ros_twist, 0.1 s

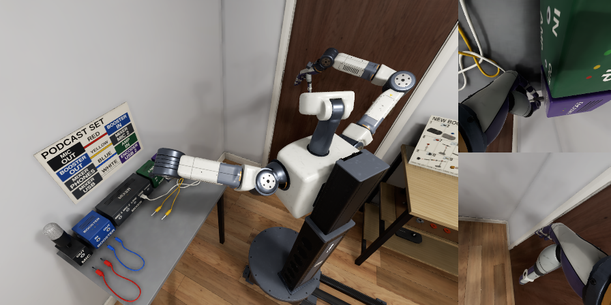R 517 -341 382, 0 0 -100, 100 0 0, 96, tips 15 -12 123, 21 106 124, 4 106 125, -13 107 122, -28 104 102. L 592 435 47, 92 -39 -7, 13 12 98, 0, tips 14 -38 123, 16 -58 125, 7 -44 66, -10 -42 59, -22 -40 54. Base. Camera -332 564 939, 66 -33 -68, -45 -89 0

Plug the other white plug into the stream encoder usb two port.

right_twist: {linear: {x: 0.000, y: 0.000, z: 0.000}, angular: {x: 0.00, y: 0.00, z: 0.00}}
right_gripper: {position: 0.096}
right_thumb: {thumb_x: 0.000, thumb_y: 0.000, thumb_z: 0.000}
right_index: {index_x: 0.000, index_y: 0.000, index_z: 0.000}
right_middle: {middle_x: 0.000, middle_y: 0.000, middle_z: 0.000}
right_ring: {ring_x: 0.000, ring_y: 0.000, ring_z: 0.000}
right_little: {little_x: 0.000, little_y: 0.000, little_z: 0.000}
left_twist: {linear: {x: -0.074, y: 0.003, z: 0.062}, angular: {x: 0.00, y: 0.00, z: 0.00}}
left_gripper: {position: 0.007}
left_thumb: {thumb_x: 0.000, thumb_y: 0.014, thumb_z: 0.002}
left_index: {index_x: -0.005, index_y: -0.014, index_z: -0.002}
left_middle: {middle_x: 0.000, middle_y: 0.002, middle_z: -0.012}
left_ring: {ring_x: 0.000, ring_y: 0.000, ring_z: 0.000}
left_little: {little_x: 0.001, little_y: -0.001, little_z: 0.014}
cmd_vel: {linear: {x: 0.000, y: 0.000}, angular: {z: 0.00}}
